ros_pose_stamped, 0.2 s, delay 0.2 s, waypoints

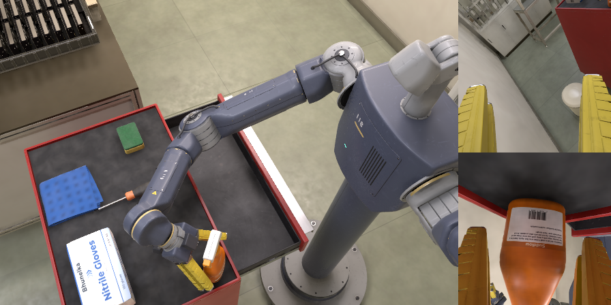R 536 69 1016, -58 42 -69, -59 -81 0, 110. L 258 581 1205, 89 -24 -39, -41 -80 -43, 110. Camera 630 376 2095, -20 -49 -85, -93 36 1
right_pose: {position: {x: 0.5359, y: 0.0692, z: 1.0165}, orientation: {x: -0.875, y: 0.284, z: 0.372, w: 0.121}}
right_gripper: {position: 0.1100}
left_pose: {position: {x: 0.2577, y: 0.5811, z: 1.2051}, orientation: {x: -0.775, y: 0.306, z: -0.550, w: 0.063}}
left_gripper: {position: 0.1101}

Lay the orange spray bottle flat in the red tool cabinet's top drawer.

right_pose: {position: {x: 0.5359, y: 0.0691, z: 1.0165}, orientation: {x: -0.876, y: 0.280, z: 0.374, w: 0.120}}
right_gripper: {position: 0.0700}
